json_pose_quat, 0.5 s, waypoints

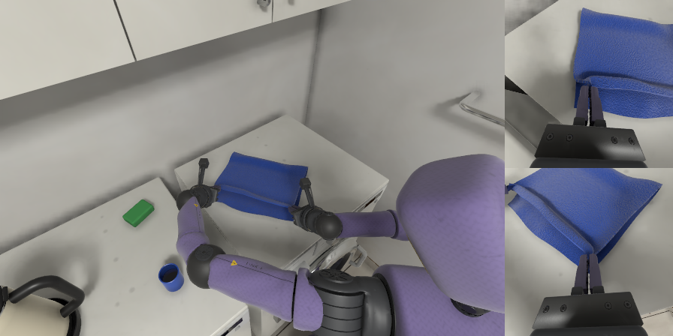R 372 222 49, 66 43 -62, 55 -84 0, 2. L 426 479 49, 77 -17 -61, -21 -98 1, 3. Camera -95 271 707, 69 11 -72, 13 -99 -3
{"right": {"position": [0.372, 0.222, 0.049], "rotation": [0.126, -0.862, -0.257, -0.419], "gripper": 0.002}, "left": {"position": [0.426, 0.479, 0.049], "rotation": [0.050, 0.893, -0.093, 0.438], "gripper": 0.003}}

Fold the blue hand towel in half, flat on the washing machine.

{"right": {"position": [0.388, 0.220, 0.072], "rotation": [0.125, -0.862, -0.257, -0.419], "gripper": 0.000}, "left": {"position": [0.441, 0.478, 0.071], "rotation": [0.035, 0.885, -0.070, 0.460], "gripper": 0.000}}
